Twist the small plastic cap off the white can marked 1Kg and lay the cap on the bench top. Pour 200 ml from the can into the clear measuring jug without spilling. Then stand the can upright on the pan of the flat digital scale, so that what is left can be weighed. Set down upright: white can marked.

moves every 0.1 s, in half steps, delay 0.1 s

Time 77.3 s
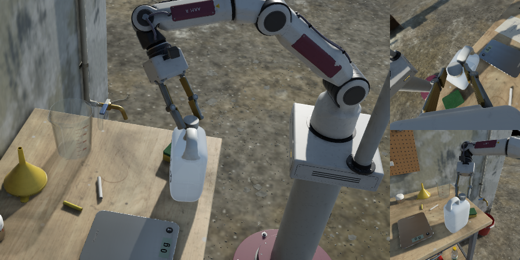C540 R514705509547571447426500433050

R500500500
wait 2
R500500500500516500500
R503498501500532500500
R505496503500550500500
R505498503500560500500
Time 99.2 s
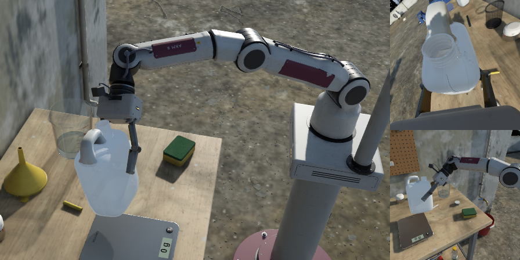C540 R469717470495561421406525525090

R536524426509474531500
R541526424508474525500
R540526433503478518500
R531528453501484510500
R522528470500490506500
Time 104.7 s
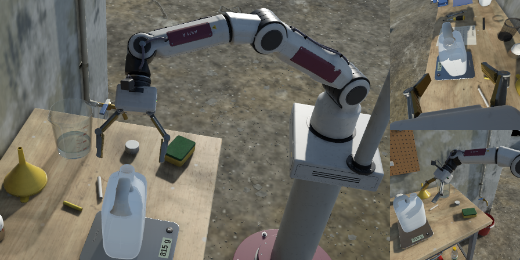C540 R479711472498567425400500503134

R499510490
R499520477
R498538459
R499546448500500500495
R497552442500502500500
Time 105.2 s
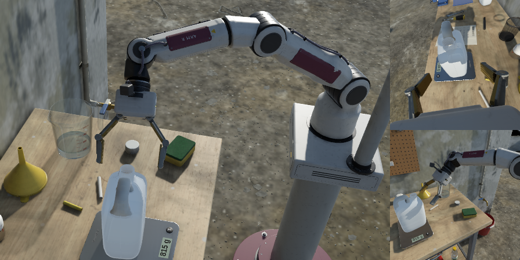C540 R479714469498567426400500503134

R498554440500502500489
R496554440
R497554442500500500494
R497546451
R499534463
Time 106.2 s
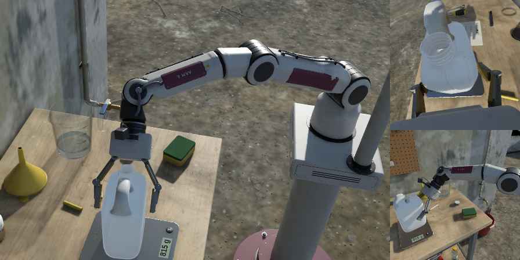C540 R478731451498567426400500503120

R500500500500500500460
R500500500500500500463
hold
hold
hold
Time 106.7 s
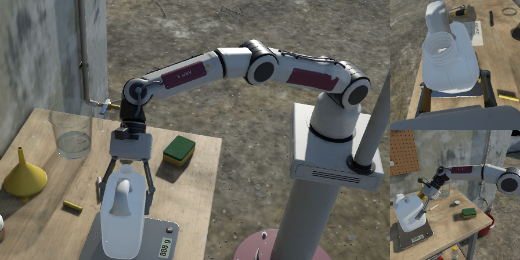C540 R479731451498567426400501503090

hold
hold
hold
R498486501
R497470503500502500500
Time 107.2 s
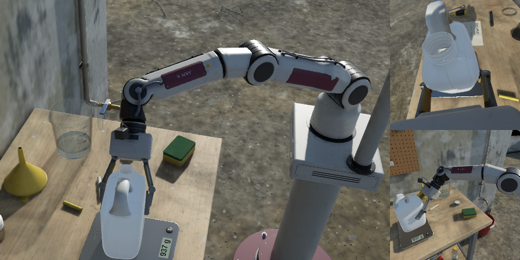C540 R479731451498567426400501503090

R490452516498508494500
R484440530495512489500
R474442550490520480500
R467450563486524475500
R466458567484526469500
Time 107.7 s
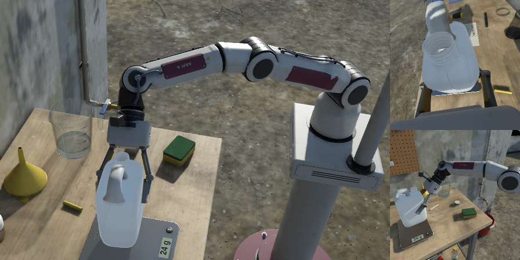C540 R476723456498566425401507509090

R468466566486526467500
R471472561486524467500
R474474558484524467500
R474476556482522468500
R477478555481522466500
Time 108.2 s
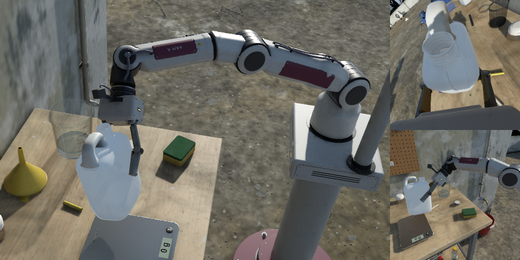C540 R469716470498559419409532526090

R476480551481520466500
R480482550481520466500
R479482548481520466500
R481480548479518467500
R479482546479518467500
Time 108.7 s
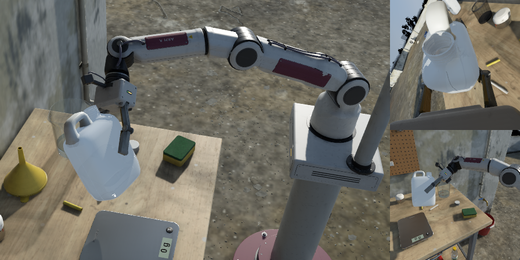C540 R464712482498547412428561534090

R478484544477516465500
R479484546477518465500
R477482547477516465500
R477482549479518465500
R476482549481516466500
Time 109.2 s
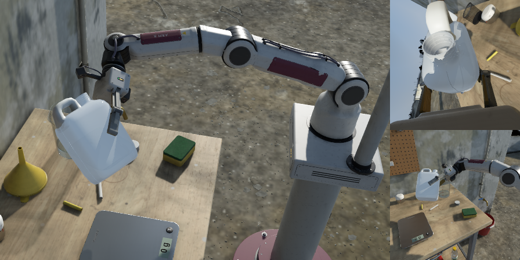C540 R459709492497533406451582530090

R476484549482516470500
R478484544485514473500
R482488537488510481500
R487490527491508486500
R491494518
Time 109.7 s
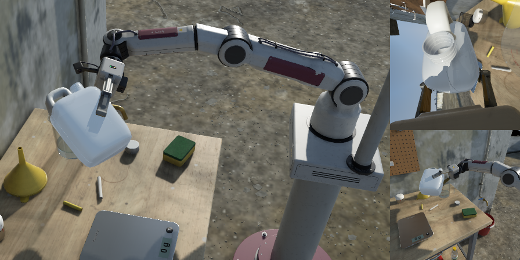C540 R455706501493524403472593525090

R496494508495502497500
hold
R500496500497500499500
hold
hold
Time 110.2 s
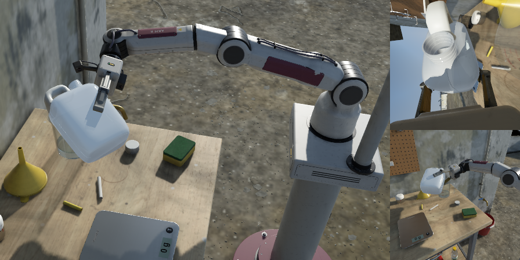C540 R454706503492523403476594524090

hold
R502498499491500497500
R502500499486500490500
R502502499478500482500
R501500497476500478500
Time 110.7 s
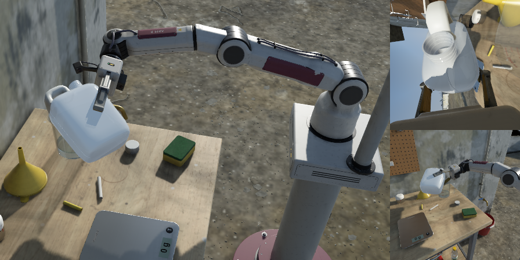C540 R454706503492520402478595521090

R502500499476500478500
R500500500480500481500
R499500503480500483500
R498500501481500485500
R499494503483500486500
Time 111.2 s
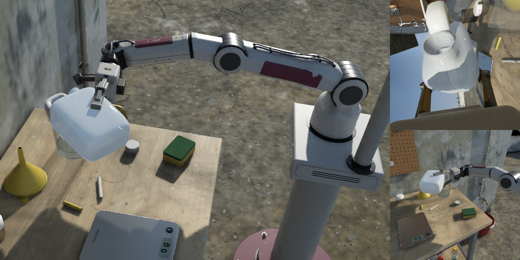C540 R454707503494506400494600506090

R499490503486500488500
R499488503489500491500
R500488500492500494500
R500492500495500497500
hold
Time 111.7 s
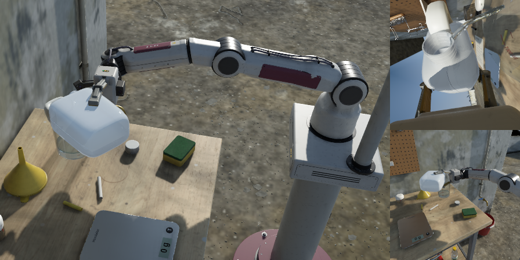C540 R454705503494497400503600497090

R500496500
hold
hold
hold
R500500500501500504500
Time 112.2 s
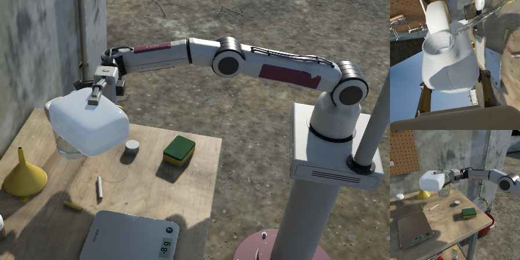C540 R454705503494496400504600496090

R502504499504500507500
R501506497510500514500
R503504497515500516500
R501500497519500519500
R502496499519500521500
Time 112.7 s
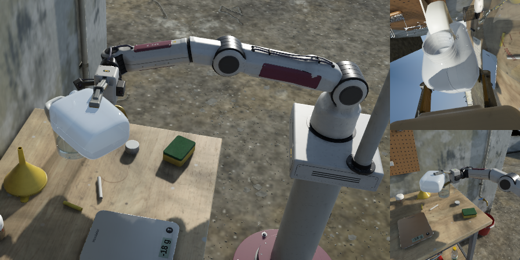C540 R454706503494502400498600502090

R500496500522500525500
R501492502523500526500
R499492503522500525500
R497492503517500520500
hold
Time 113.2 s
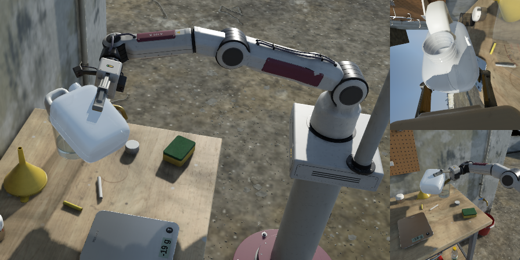C540 R454706503492520402479595521090

R498496501502500506500
hold
hold
R501496502
hold
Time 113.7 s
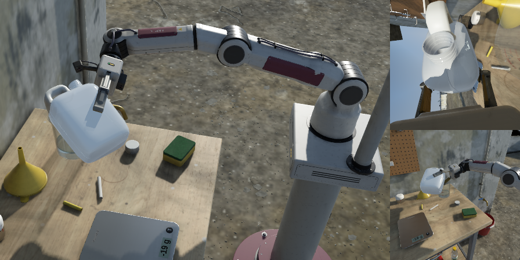C540 R454706503491523403476594524090

hold
hold
R506494492501498502500
R511490482502494508500
R518490469506490513500
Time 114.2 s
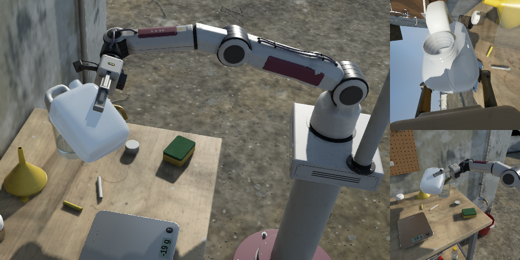C540 R454706503492524403475594525090

R522494462510488520500
R528502454514486525500
R530504447515484529500
R529508445518482530500
R528510449518480532500
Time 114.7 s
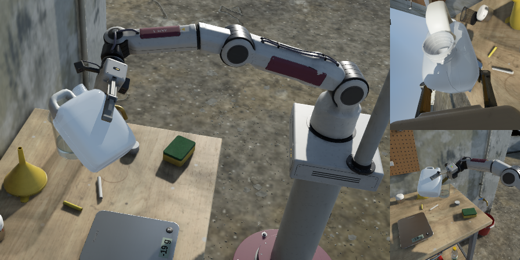C540 R460706493497533406457585531090

R525512452517480535500
R522514456515482535500
R519516459513484534500
R517516461514484533500
R513518462515482535500
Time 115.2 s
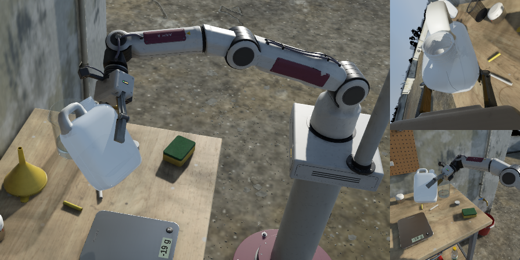C540 R464709484499545411434567534090

R512516463515482535500
R510518464515482535500
R510520465513482534500
R512522463513480534500
R511520461513480534500
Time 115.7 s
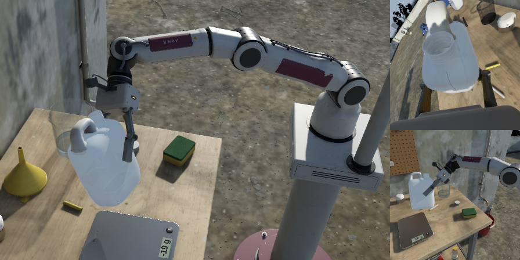C540 R467714475497556417415542531090

R515520454513478534500
R519520446511476534500
R528522435510474532500
R536524426509474531500
R541526424505474524500
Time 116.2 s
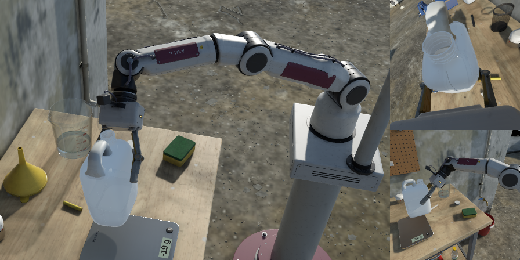C540 R471720464495564423403515518090

R542526433503478518500
R533530452501484510500
R522526468500490506500
R510518486
hold
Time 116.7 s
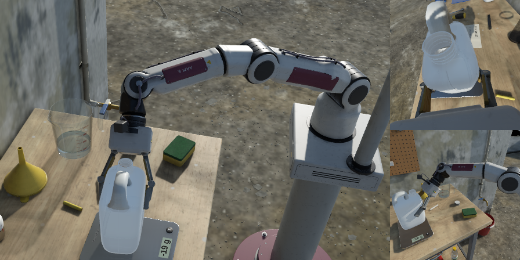C540 R479727450498566425400501503090

R500498500
hold
hold
R500504500
R500510500
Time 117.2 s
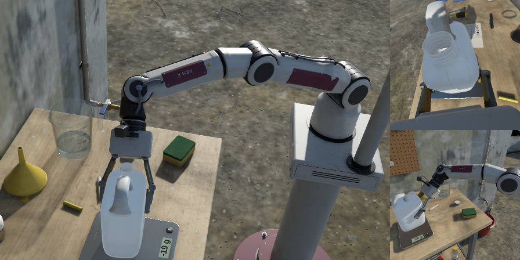C540 R479728450499566425400501503090

R500516500
R501514502501500502500
hold
R501502502
hold
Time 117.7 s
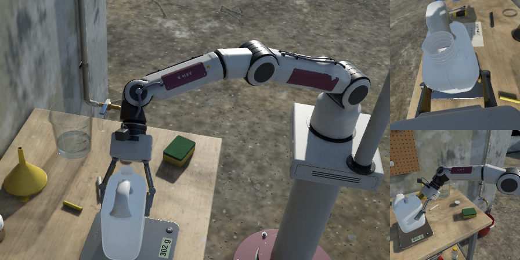C540 R479731450498566425400500503090

hold
R501496502498500501500
hold
hold
hold
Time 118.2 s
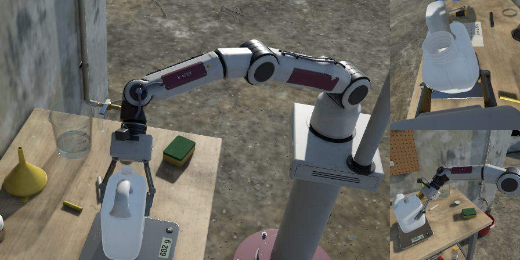C540 R479731450498566425400500503090

R501496502
hold
hold
hold
hold
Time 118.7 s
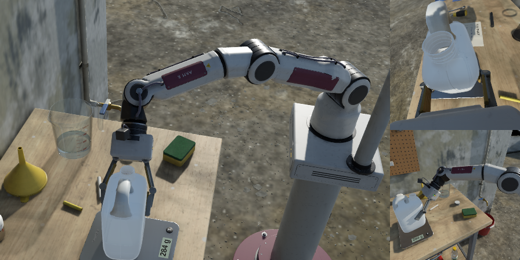C540 R479731450498566425400500503090

hold
hold
hold
hold
R500500500500500500525
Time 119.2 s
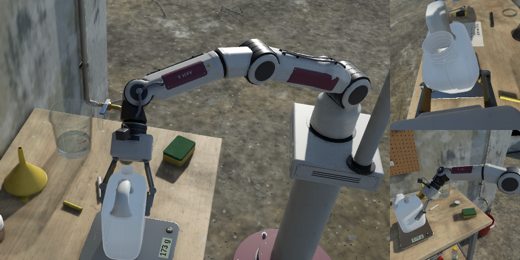C540 R479731450498566425400500503090

hold
hold
hold
hold
hold
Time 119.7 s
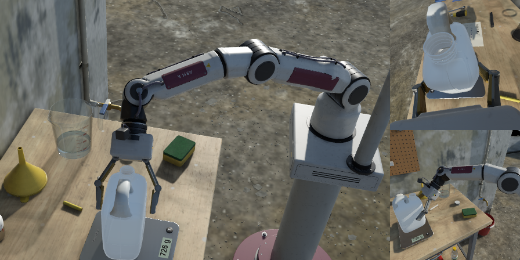C540 R479730450498566425400500503115

R499500504
R499494511502500499500
R499484523503498501506
R499468538
R500454552500500500513
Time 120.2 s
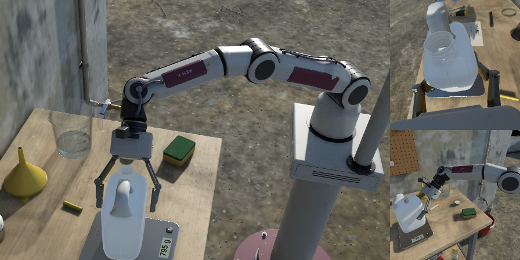C540 R479730452498567426400500503115

R502438566
R502434573500500500504
R502436573
R502448560
R502460546
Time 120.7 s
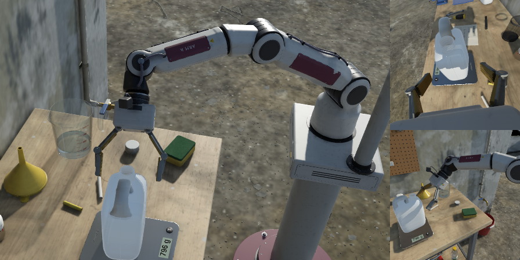C540 R479716467498567425400500503133

R503472530
hold
R502494506499500498505
R500500500
hold
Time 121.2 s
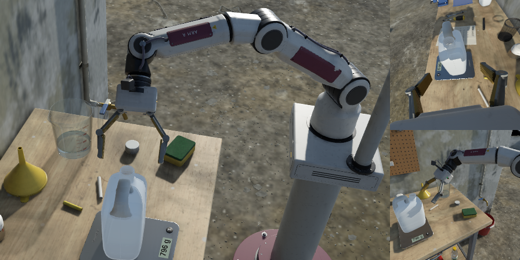C540 R479711472498567426400500503133

hold
R500500500500500500497
hold
hold
hold
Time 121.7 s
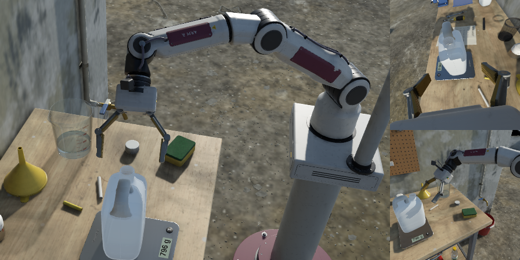C540 R479711472498567425400500503138

hold
hold
hold
hold
hold
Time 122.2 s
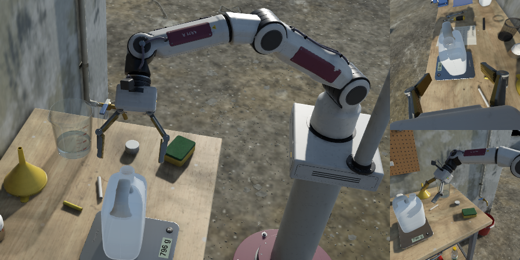C540 R479711472498567425400500503135

hold
hold
hold
hold
hold
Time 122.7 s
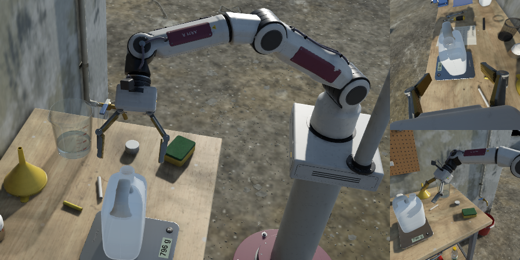C540 R479711472498567425400500503135

hold
hold
hold
hold
hold
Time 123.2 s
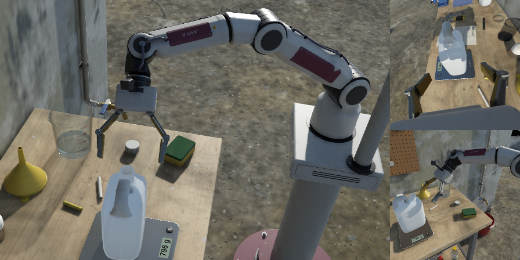C540 R479711472498567425400500503135

done
